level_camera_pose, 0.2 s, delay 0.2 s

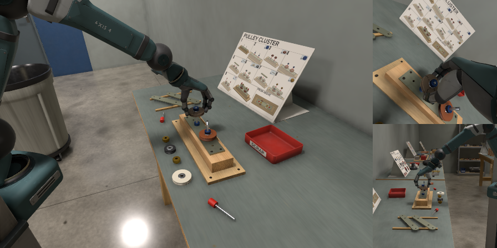R 8 390 745, 0 100 0, 91 0 42, 50, tips 15 15 124, 21 80 125, 4 79 125. Base. Camera 505, -3 51 86, 100 7 0
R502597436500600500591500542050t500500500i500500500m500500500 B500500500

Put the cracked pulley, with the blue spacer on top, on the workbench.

R502595436500600501591500542035t501514498i500491499m500494499
